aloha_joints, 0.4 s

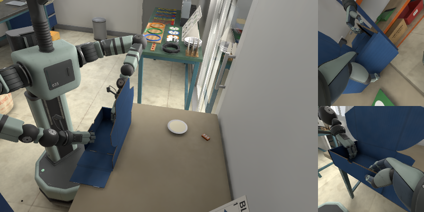R joints 118 52 38 119 2 -18 -43, 402 -75 877, -43 56 -71, 79 61 1, 5, tips 14 37 101, 18 57 104, 4 54 105, -10 53 101. L joints 112 57 56 133 33 8 -83, 385 118 834, 1 -2 -100, -48 88 -2, 18, tips 13 -23 105, 17 -55 104, 3 -53 104, -10 -50 102. Torso joints 654. Base. Camera 1037 -448 1628, -44 65 -62, 78 61 9
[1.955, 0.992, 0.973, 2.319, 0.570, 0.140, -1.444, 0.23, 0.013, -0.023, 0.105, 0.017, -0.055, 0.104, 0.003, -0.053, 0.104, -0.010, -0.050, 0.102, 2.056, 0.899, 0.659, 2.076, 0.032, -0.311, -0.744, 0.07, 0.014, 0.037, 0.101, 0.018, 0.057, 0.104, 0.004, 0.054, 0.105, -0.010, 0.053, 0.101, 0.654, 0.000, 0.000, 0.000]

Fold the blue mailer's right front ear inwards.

[1.940, 0.981, 0.963, 2.310, 0.574, 0.149, -1.451, 0.04, 0.013, -0.031, 0.103, 0.017, -0.052, 0.104, 0.003, -0.053, 0.104, -0.010, -0.050, 0.102, 2.187, 0.942, 0.663, 2.088, 0.098, -0.394, -0.678, 0.06, 0.013, 0.038, 0.100, 0.018, 0.057, 0.104, 0.003, 0.054, 0.104, -0.010, 0.056, 0.102, 0.654, 0.000, 0.000, 0.000]
